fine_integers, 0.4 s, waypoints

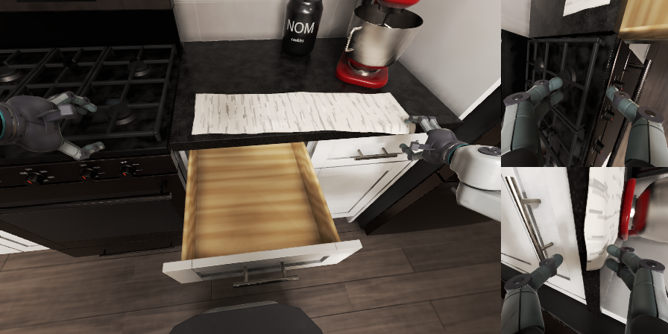R 585 -568 899, 88 -8 -47, 47 -4 88, 64, tips 0 -41 145, 12 40 147, -12 40 147. L 561 290 1026, 68 -19 -71, -73 -16 -66, 65, tips 0 42 146, 12 -40 147, -12 -40 147. Camera 179 -11 1353, 59 -9 -81, -12 -99 2
58550,-56788,89864,16162,14754,8853,6424,0,-4132,14543,1152,4022,14672,-1151,3982,14674,56111,29049,102589,-19300,17659,-9645,6462,0,4153,14572,1152,-4004,14670,-1151,-4034,14658

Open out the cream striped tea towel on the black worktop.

59036,-56778,90261,16162,14753,8859,5397,0,-3632,14543,1152,3523,14672,-1151,3484,14674,56118,29047,102580,-19302,17660,-9649,6496,0,4123,14570,1151,-4093,14672,-1151,-4131,14658
